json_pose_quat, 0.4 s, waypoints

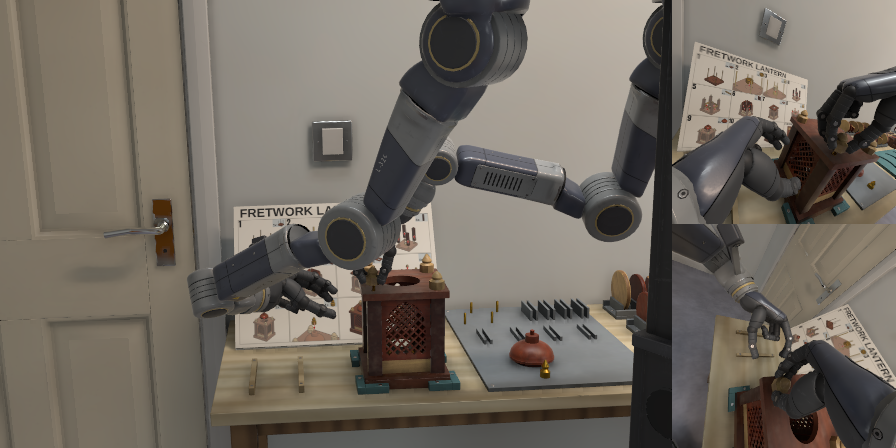R 448 108 195, 1 0 -100, 90 43 1, 17, tips 15 29 124, 24 60 125, 6 63 125, -10 43 56, -22 42 51. L 501 165 144, -35 -80 -49, -84 51 -22, 51, tips 15 -14 125, 24 -80 126, 6 -80 126, -10 -40 66, -21 -39 59. Base. Camera -662 887 581, 82 -53 -21, -54 -84 -3
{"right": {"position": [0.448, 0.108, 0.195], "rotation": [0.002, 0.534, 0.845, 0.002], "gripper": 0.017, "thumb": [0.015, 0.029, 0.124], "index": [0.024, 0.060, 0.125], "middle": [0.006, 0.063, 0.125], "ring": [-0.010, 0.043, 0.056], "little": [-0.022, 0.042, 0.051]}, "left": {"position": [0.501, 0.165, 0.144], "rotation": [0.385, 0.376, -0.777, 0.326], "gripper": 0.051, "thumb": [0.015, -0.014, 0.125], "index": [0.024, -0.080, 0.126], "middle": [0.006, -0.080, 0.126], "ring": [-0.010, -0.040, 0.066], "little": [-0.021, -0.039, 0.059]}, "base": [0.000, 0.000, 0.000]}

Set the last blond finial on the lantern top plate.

{"right": {"position": [0.442, 0.106, 0.192], "rotation": [0.001, 0.534, 0.846, 0.001], "gripper": 0.002, "thumb": [0.017, 0.048, 0.118], "index": [0.022, 0.052, 0.123], "middle": [0.006, 0.052, 0.121], "ring": [-0.011, 0.042, 0.056], "little": [-0.021, 0.042, 0.051]}, "left": {"position": [0.502, 0.166, 0.144]}}
